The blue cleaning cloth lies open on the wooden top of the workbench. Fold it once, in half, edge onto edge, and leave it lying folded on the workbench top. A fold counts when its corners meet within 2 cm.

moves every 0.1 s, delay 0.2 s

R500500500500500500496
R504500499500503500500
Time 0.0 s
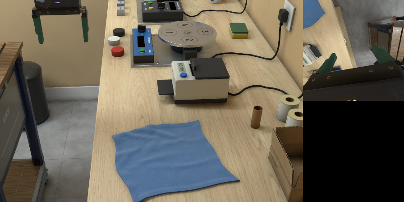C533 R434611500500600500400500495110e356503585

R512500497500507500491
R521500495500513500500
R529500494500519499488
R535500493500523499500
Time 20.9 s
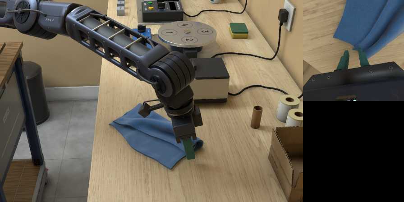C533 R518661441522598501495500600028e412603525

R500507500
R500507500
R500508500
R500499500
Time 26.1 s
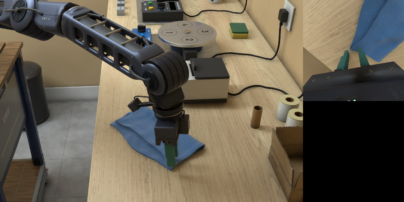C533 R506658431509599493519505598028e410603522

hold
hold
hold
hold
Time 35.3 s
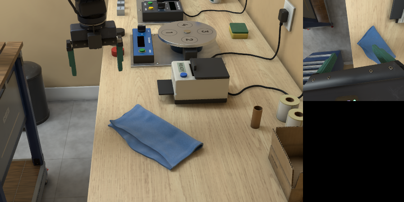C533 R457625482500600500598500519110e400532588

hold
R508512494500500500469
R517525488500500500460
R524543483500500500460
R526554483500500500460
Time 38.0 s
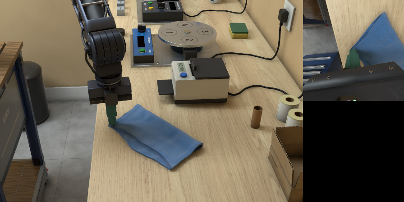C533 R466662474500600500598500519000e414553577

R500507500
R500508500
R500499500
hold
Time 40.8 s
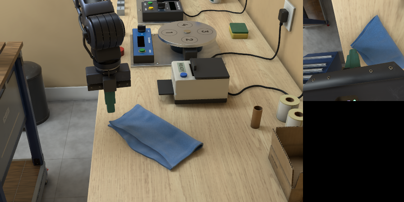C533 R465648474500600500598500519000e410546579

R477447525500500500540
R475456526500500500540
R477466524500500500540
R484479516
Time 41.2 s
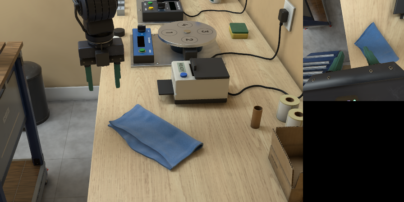C533 R460631481501600500598500519081e402534587

hold
hold
hold
hold
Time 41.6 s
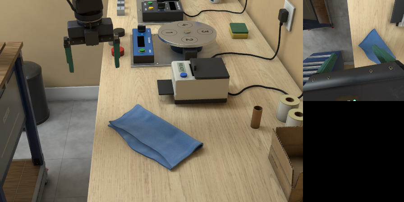C533 R455624486501600500598499519110e397530591

hold
hold
hold
hold
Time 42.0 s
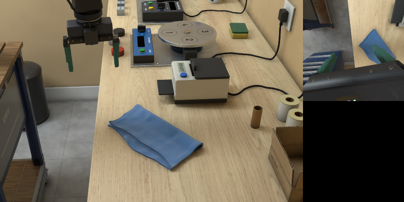C533 R455624486500600500598500519110e397530591

hold
hold
hold
hold
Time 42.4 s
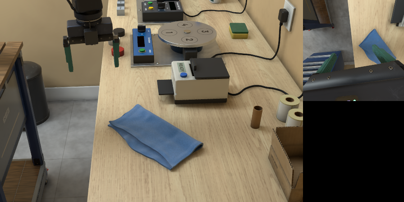C533 R455624486500600500598500519110e397530591

done
